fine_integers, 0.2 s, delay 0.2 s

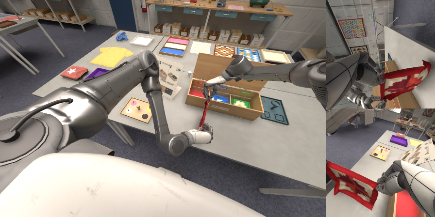R 647 -90 216, -34 -13 -93, 0 99 -13, 0, tips 18 47 134, 25 57 136, 5 51 135, -11 52 131. L 429 -89 215, 87 -7 -50, 0 99 -13, 0, tips 18 -46 134, 24 -57 137, 7 -51 135, -11 -51 131. Base. Head 20 54. Camera 126 24 744, 54 20 -82, 34 -94 0
64727,-8989,21600,-265,-27848,1871,0,1803,4747,13402,2463,5677,13650,541,5106,13488,-1118,5157,13121,42869,-8878,21508,-763,20906,-1412,0,1774,-4590,13447,2391,-5719,13650,674,-5052,13474,-1122,-5111,13148,0,0,0,3507,9508

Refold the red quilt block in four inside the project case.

64736,-5284,18697,-320,-28144,1958,0,1994,6902,12424,2099,3822,12873,543,4458,13147,-1119,5151,13122,42927,-5204,18568,-793,20909,-1438,0,1993,-6907,12407,2149,-4122,12981,616,-4471,13200,-1123,-5110,13150,1,-3,0,3507,9506
